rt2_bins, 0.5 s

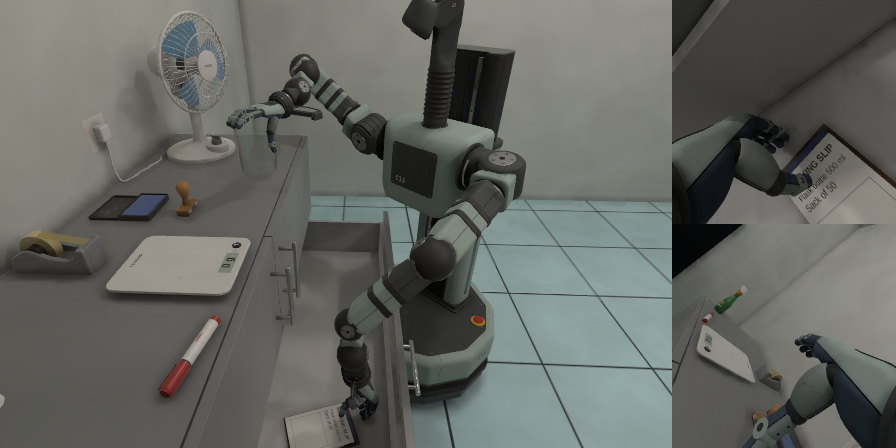R 493 -176 929, 60 19 -77, 74 22 63, 81, tips 13 -31 89, 17 110 90, 3 110 91, -11 111 88. L 521 189 347, 43 -22 -88, 78 -40 48, 49, tips 13 -9 104, 17 -71 105, 4 -71 106, -10 -71 102. Camera 921 584 1236, -56 -64 -53, -75 67 -1

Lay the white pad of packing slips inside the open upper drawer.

0 128 128 128 128 128 128 0 128 128 128 128 128 128 128 128 128 128 128 128 138 118 191 123 117 128 98 128 128 128 128 128 128 128 128 128 128 128 128
